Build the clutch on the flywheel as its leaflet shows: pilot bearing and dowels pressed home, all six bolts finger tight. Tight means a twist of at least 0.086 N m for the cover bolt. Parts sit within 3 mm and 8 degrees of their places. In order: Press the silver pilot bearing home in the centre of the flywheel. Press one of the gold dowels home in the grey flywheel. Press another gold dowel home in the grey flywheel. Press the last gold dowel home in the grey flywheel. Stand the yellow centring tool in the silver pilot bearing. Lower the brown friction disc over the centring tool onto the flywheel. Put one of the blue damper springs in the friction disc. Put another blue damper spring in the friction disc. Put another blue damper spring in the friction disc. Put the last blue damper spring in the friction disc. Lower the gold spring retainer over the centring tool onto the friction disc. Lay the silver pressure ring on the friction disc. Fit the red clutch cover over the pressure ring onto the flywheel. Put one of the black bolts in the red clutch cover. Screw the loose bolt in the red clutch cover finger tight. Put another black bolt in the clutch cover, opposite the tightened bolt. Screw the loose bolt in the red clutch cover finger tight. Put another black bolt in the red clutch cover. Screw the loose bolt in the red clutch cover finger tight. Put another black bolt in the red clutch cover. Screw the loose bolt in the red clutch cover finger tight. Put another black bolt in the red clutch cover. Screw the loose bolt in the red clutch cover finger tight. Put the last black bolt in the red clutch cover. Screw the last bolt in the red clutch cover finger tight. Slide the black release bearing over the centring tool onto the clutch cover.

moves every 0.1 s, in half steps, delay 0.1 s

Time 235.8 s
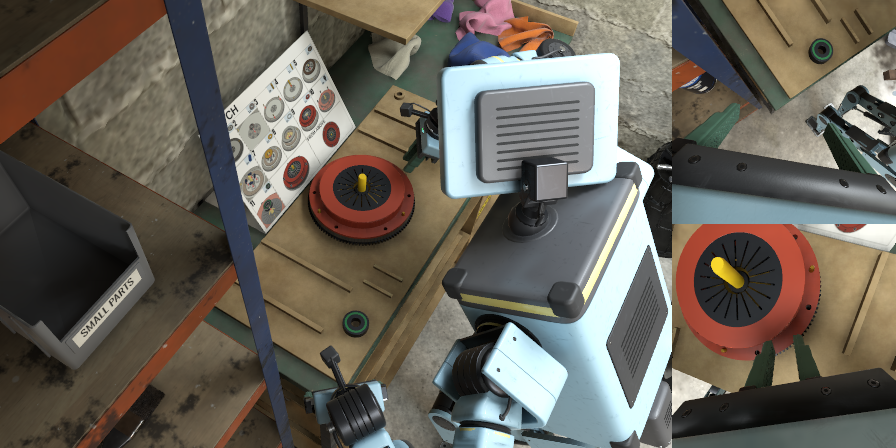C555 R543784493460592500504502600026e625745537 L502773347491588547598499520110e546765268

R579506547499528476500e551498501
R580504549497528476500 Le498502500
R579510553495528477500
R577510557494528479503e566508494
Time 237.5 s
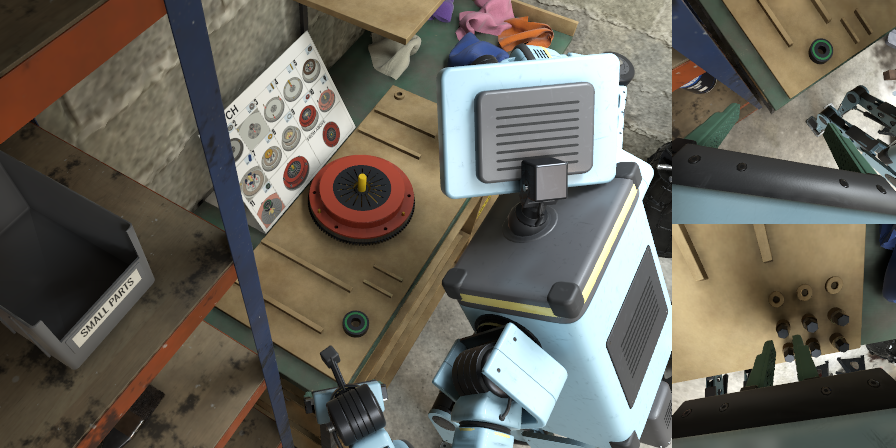C555 R585795522500600500553500585024e661752534 L502773347491588547598499520110e545766268

R500522500
R500526500
R500522502
R500514502
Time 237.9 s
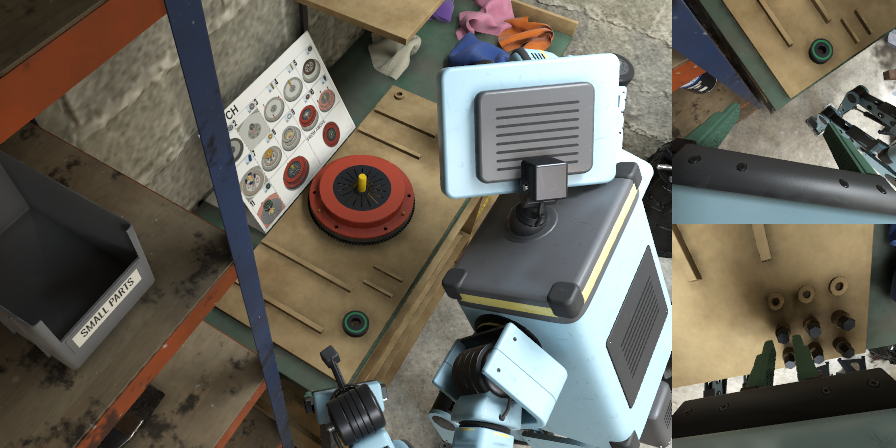C555 R585799522500600500553500585024e661752534 L502773347491588547598499520110e545766268

hold
hold
R500500500500500500476
hold
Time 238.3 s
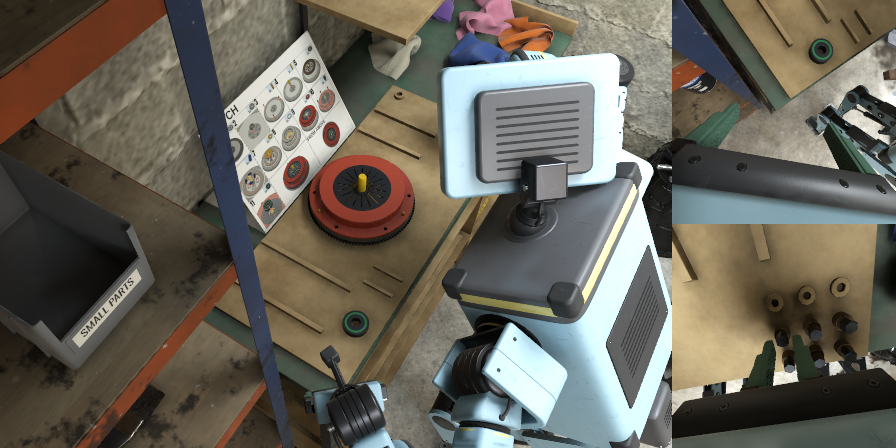C555 R585800522500600500553500585022e661753534 L502773347491588547598499520110e545766268

hold
hold
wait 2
R500488500
R500476498
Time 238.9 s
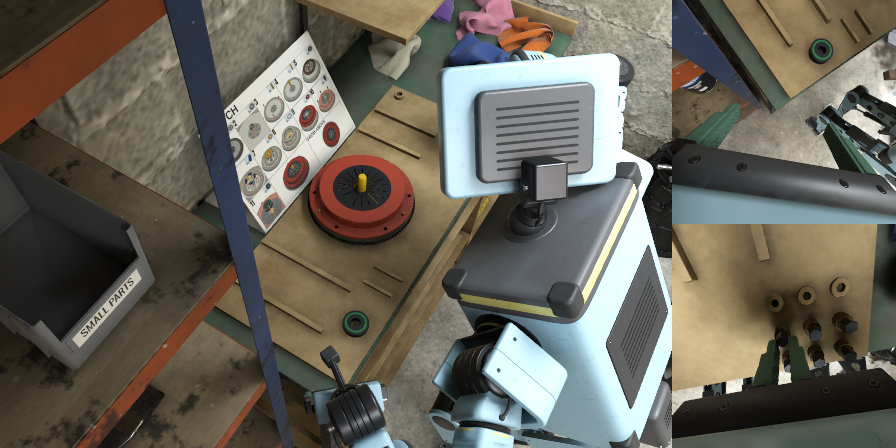C555 R585800522500600500553500585014e661753534 L502773347491588547598499520110e545766268

R497470496500498500500
R494468493500494500500
R486468482500486500500
R477470470500480500500e467484509
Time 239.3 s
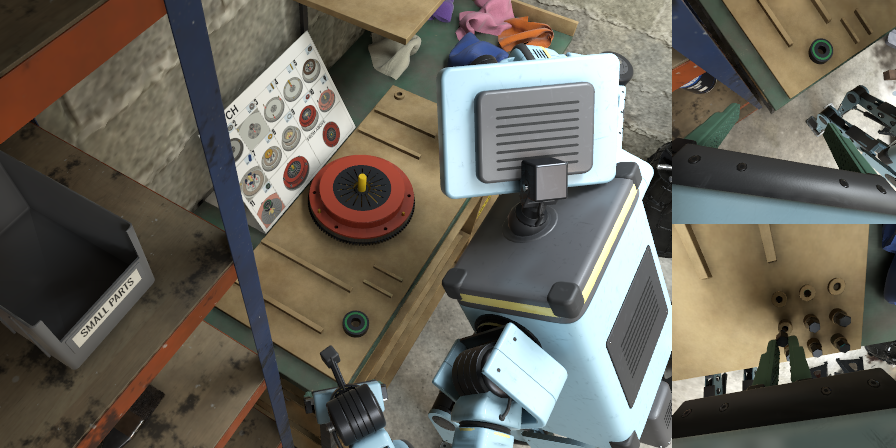C555 R585793521500600500550500586014e660752534 L502773347491588547598499520110e545766268

R471468461500474500500e457478511 Le498502500
R465468458500470500500
R460478455500468500500
R456488454500466500500
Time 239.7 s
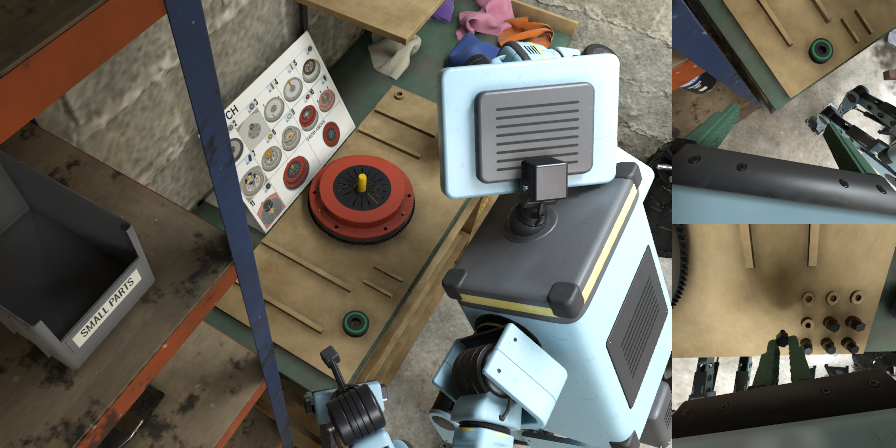C555 R578787513500600500532500595014e651748536 L502773347491588547598499520110e545766268

R455496452500466500500
R456498454500466500500
R458500456500466500500
R458500456498468500500e440488498
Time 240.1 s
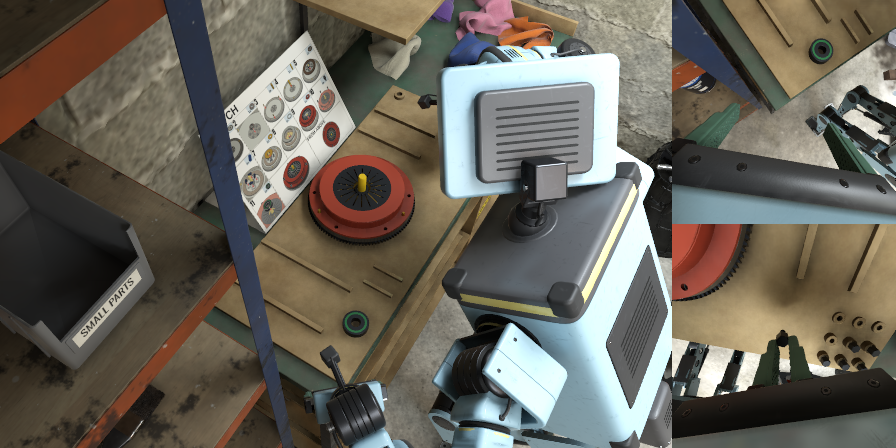C555 R568786503500600501507499600014e637745538 L502773347491588547598499520110e545766268

R456500456498468500500e438486495
R456500456500466500500e437488493
R456502456500466500500
R458498458500466502500
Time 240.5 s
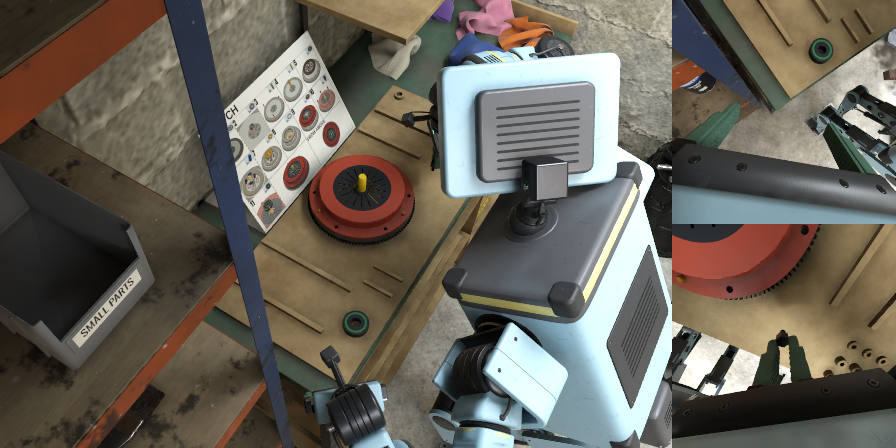C555 R559786494500600500482500598014e624743537 L502774347491588547598499520110e546766268

R458498458500468502500
R461500459500470500500
R466502464500476500500
R473502471500482500500
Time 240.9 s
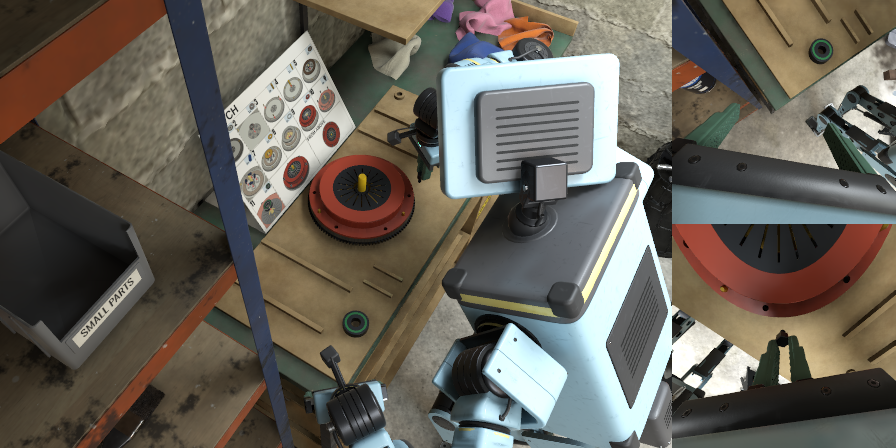C555 R550786485500600500460500592014e610742534 L502773347491588547598499520110e545766268

R479506476500488500500
R484510481498494500500e480498492
R487514484
R489514488500498502500
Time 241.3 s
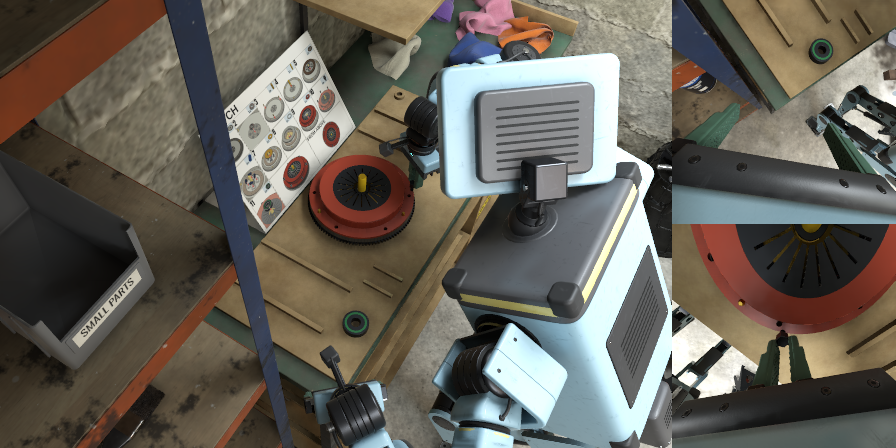C555 R546787480500600500453500588014e603742532 L502773347491588547598499520110e545766268

R492510493
R498502498500500500500
hold
hold
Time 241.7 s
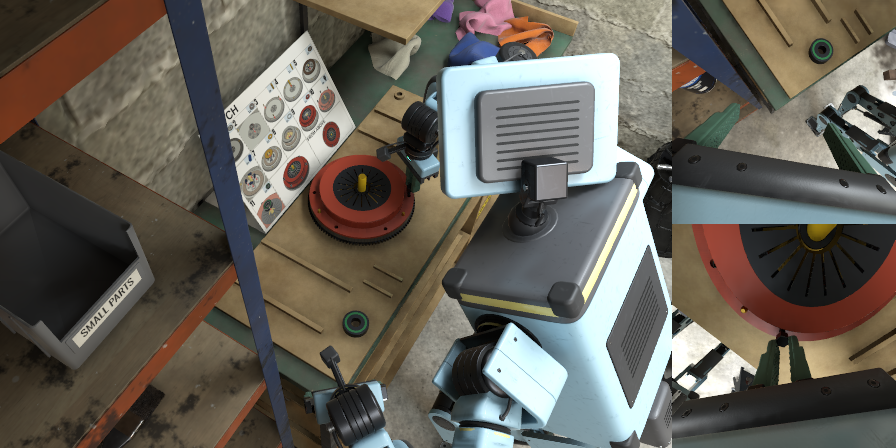C555 R545789479500600500453500588014e601743531 L502773347491588547598499520110e545766268

R500502500
hold
R500502498
R500502498
R502504500
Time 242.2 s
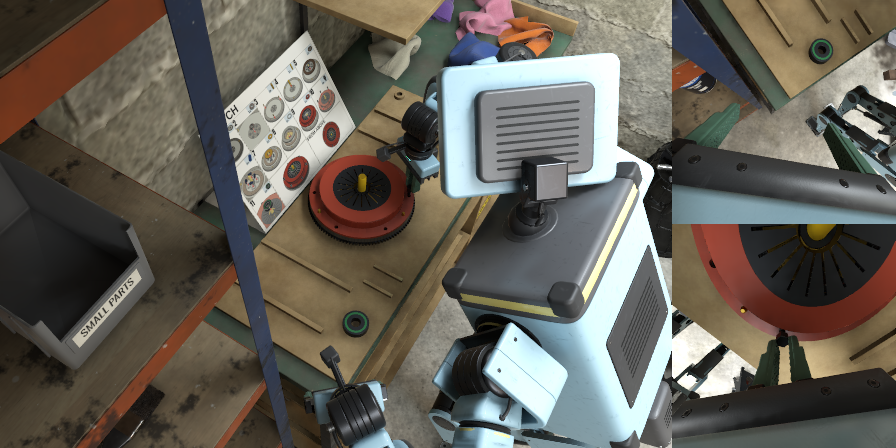C555 R545789479500600500453500588014e601743531 L502773347491588547598499520110e545766268

R502506500
R500506500
R500506498
R500506498
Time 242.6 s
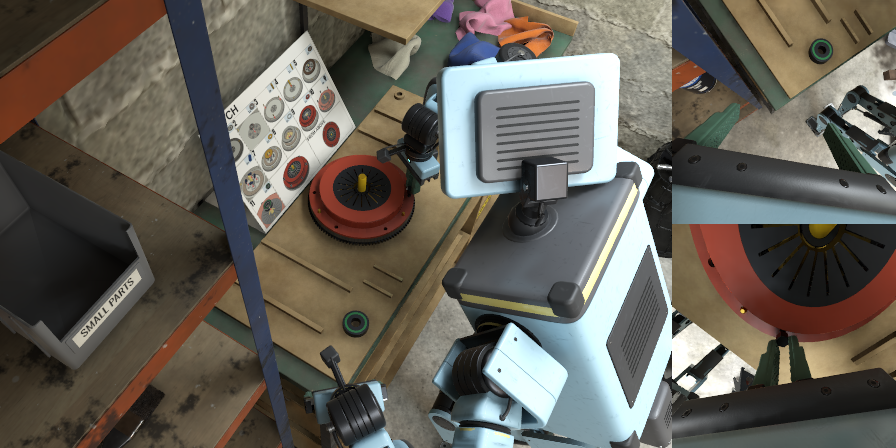C555 R545790479500600500453500588014e601744531 L502773347491588547598499520110e545766268

R500506500
R500504500
R500504500
hold
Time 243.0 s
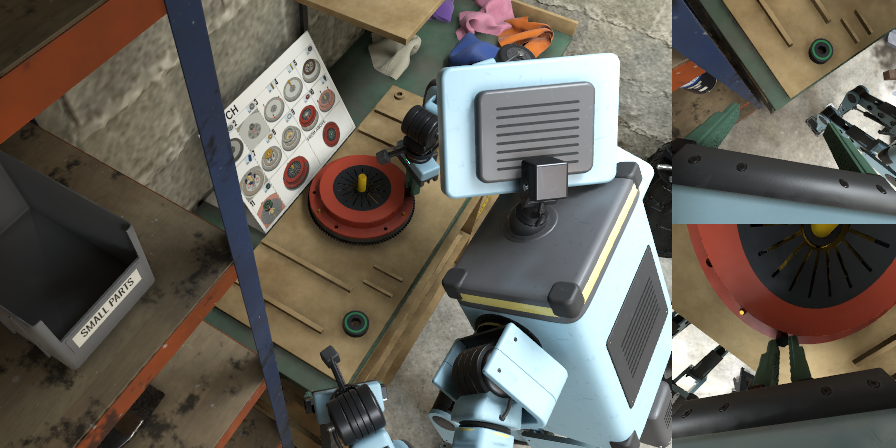C555 R545792479500600500453500588014e601744531 L502773347491588547598499520110e545766268

hold
hold
R500502498500508500500
R502502498500516500500
R502500500500520500500
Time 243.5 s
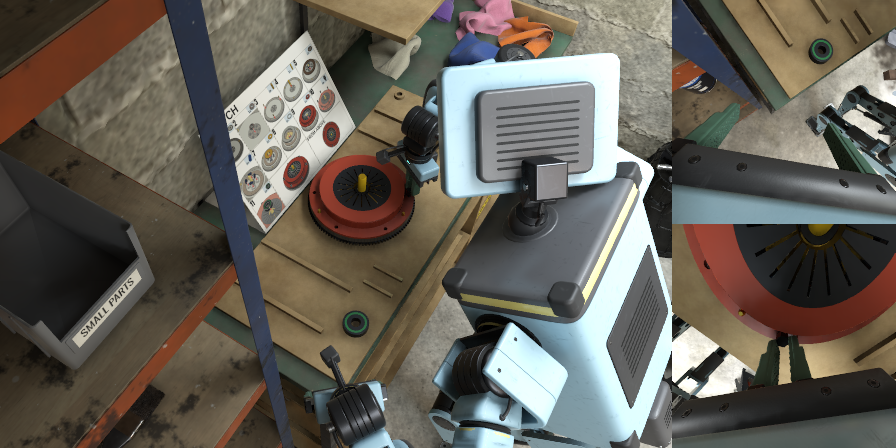C555 R545792479500600500456500590014e601744531 L502773347491588547598499520110e545766268

R502500500500522500500
R502500498500524500500
R500500498500528500500
R500500498498530500500e502492500
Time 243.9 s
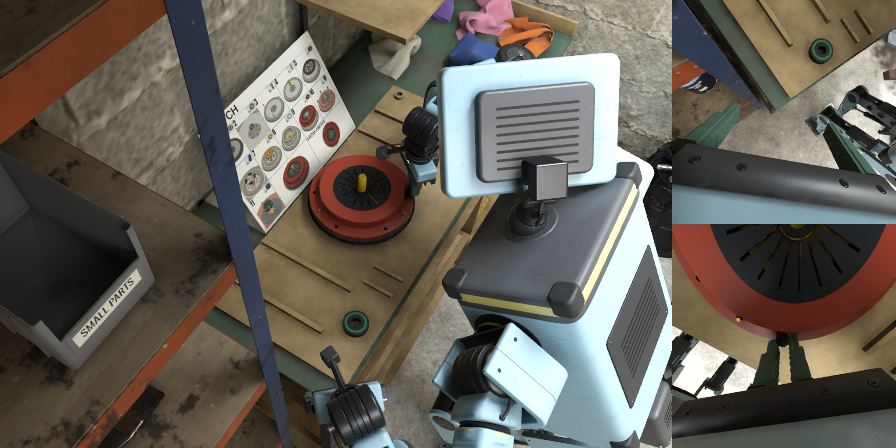C555 R545792478500600501472499596014e601744531 L502773347491588547598499520110e545766268

R500500498498532500500
R500500498500534500500
R500500498500536500500
R500500498500538500500
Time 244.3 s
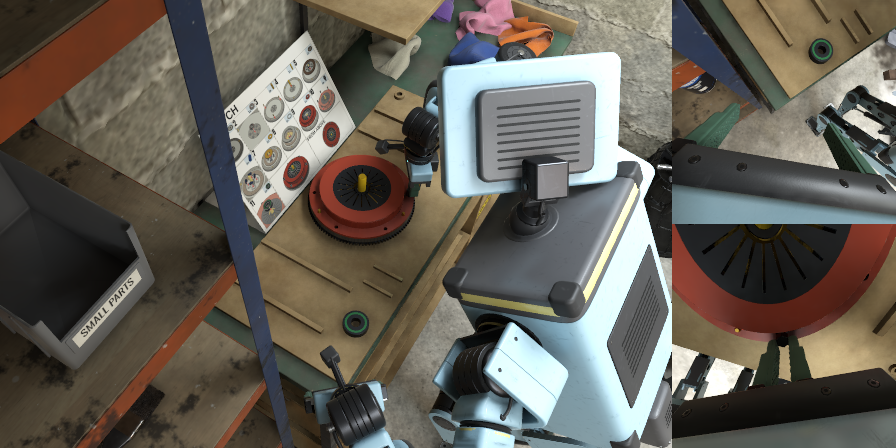C555 R545792478500600500500500600014e601743531 L502773347491588547598499520110e546765268

R500500498500538500500
R500500498500536500500
R500500498500534500500
R500500498500532500500e500492498
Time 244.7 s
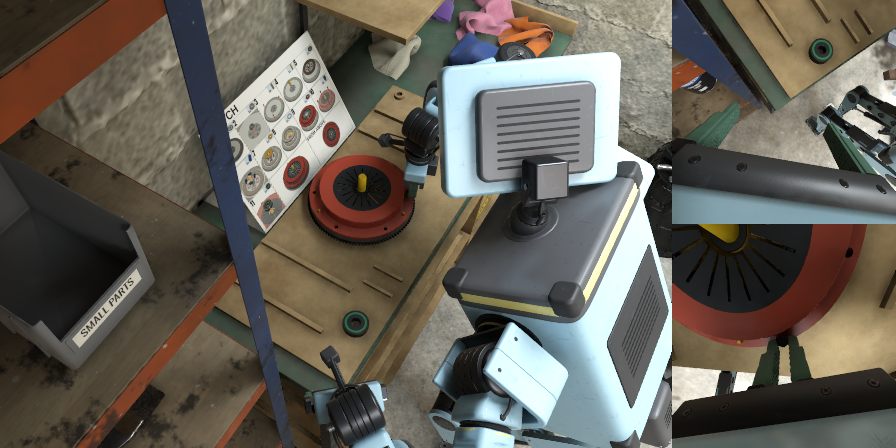C555 R545792477500600500524500597014e601743531 L502773347491588547598499520110e546765268

R500500498500528500500e502490500
R500500500500524500500
R500498500500522500500
R500498498500522500500
